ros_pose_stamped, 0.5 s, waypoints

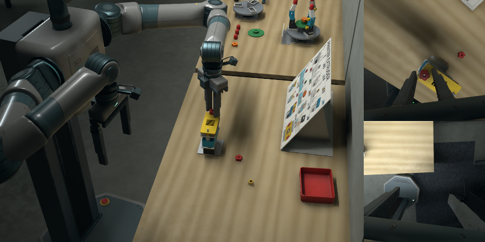R 396 -301 363, 0 0 -100, 0 -100 0, 128. L 499 210 141, 0 0 -100, 82 -57 0, 39. Base. Camera 1051 -1222 1333, -34 70 -63, 92 40 -5
right_pose: {position: {x: 0.3964, y: -0.3006, z: 0.3625}, orientation: {x: 1.000, y: -0.001, z: 0.001, w: 0.001}}
right_gripper: {position: 0.1280}
left_pose: {position: {x: 0.4993, y: 0.2097, z: 0.1408}, orientation: {x: 0.886, y: 0.463, z: 0.000, w: 0.002}}
left_gripper: {position: 0.0392}
base: {forward: 0.0000, left: 0.0000, turn_left: 0.000}

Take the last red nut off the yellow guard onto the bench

right_pose: {position: {x: 0.3970, y: -0.3003, z: 0.3625}, orientation: {x: 1.000, y: 0.000, z: 0.001, w: 0.000}}
left_pose: {position: {x: 0.4993, y: 0.2097, z: 0.1408}, orientation: {x: 0.991, y: -0.136, z: 0.000, w: 0.003}}
base: {forward: -0.0003, left: -0.0001, turn_left: 0.000}
